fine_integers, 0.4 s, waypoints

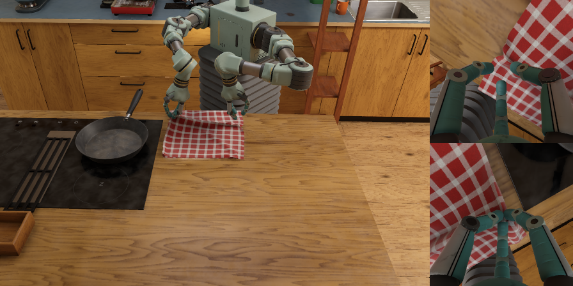R 563 131 69, 18 -17 -97, -22 -97 13, 4, tips 0 -5 147, 9 7 148, -10 9 145. L 363 309 72, -17 15 -97, 95 30 -12, 29, tips 0 24 147, 19 -11 147, -19 -11 147. Camera 1378 1223 980, -55 -57 -62, -72 69 1
56265,13084,6876,29624,-3102,2976,378,0,-496,14665,867,748,14810,-1010,861,14535,36253,30933,7155,-17308,-23457,-303,2862,0,2383,14693,1877,-1083,14672,-1858,-1068,14656

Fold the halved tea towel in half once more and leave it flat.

55957,13326,5466,29655,-3080,2910,790,0,1256,13632,-1258,-737,13195,710,-420,13412,36286,31330,5329,-18316,-24086,-201,3962,0,2782,14662,2438,-1415,14684,-2376,-1393,14688
